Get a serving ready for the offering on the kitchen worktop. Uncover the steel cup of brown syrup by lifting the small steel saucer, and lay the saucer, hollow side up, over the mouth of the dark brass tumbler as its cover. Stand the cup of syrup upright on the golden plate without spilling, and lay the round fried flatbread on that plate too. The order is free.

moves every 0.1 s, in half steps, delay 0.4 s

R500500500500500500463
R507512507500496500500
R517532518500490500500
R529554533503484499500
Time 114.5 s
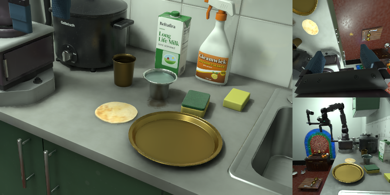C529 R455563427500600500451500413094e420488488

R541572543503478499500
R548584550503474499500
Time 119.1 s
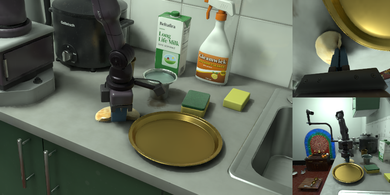C529 R491639465498599513519513403002e462522464

R500430519
R520428510503496502500
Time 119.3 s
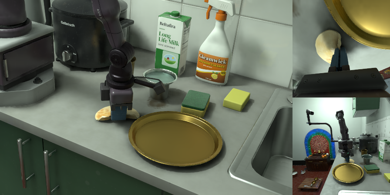C529 R491637465498599513519513403002e461520465

R549436498508488503500
R570450488512482503500
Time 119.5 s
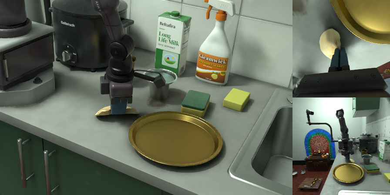C529 R490631467498599513519513403002e459515467

R577464481512480503500
R570474481511482502500
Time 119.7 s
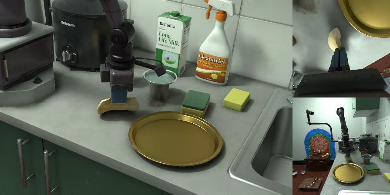C529 R492623468497599513520514403002e456510470

R552482486508488503500
R529490492504494500500
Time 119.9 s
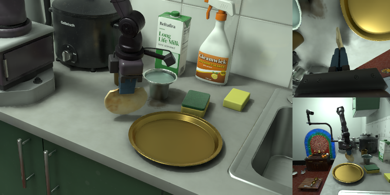C529 R499617467495598517526518405002e455511469

R511496498
hold
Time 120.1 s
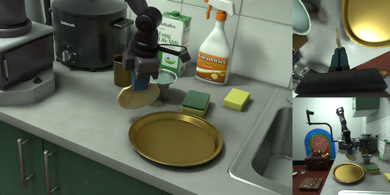C529 R507614465493598521532522408002e458514467

R500500500500500500500
hold
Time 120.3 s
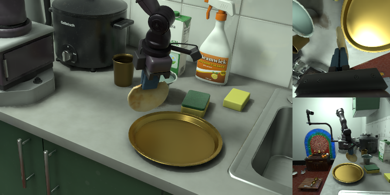C529 R510613464491597522534524409002e459517466

hold
hold
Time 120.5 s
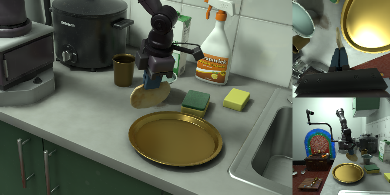C529 R511613464492597522534524409002e459517466

hold
hold
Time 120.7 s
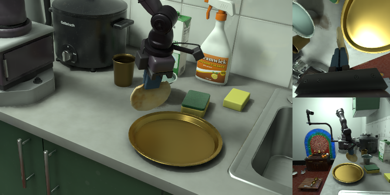C529 R511613464491597523534524409002e459517466

hold
R506510483
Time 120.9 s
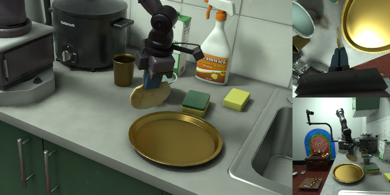C529 R511613464491597523534524409002e459517466

R514522464498500499500
R519534448496500500500
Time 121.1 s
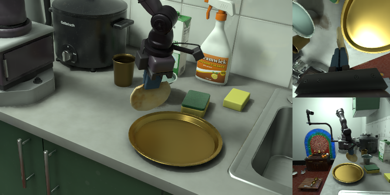C529 R511613464491597522534524409002e459517466

R523540439494500498500
R524544434495500497500
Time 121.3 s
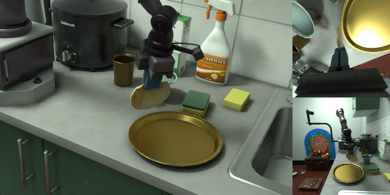C529 R511614463491597522534524409002e460518466

R522544436493500496500
R522544440492500497500
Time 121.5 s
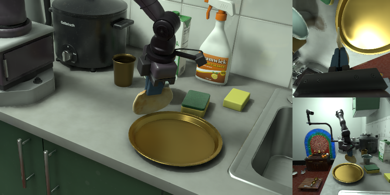C529 R513617458492597521534523409002e462522463

R521544445492500497500
R518544454492500497500
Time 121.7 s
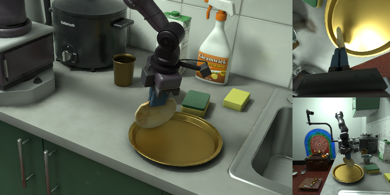C529 R516622451492598519535521409002e464528461

R513540461
R511534472497500498500
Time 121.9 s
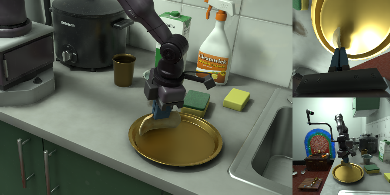C529 R518626444493598517535518408002e466534459

R508528477497500498500
R506518487
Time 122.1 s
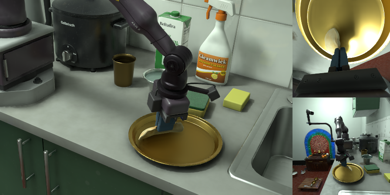C529 R520631439494599514535516408002e467540458

R503508492498500499522
hold
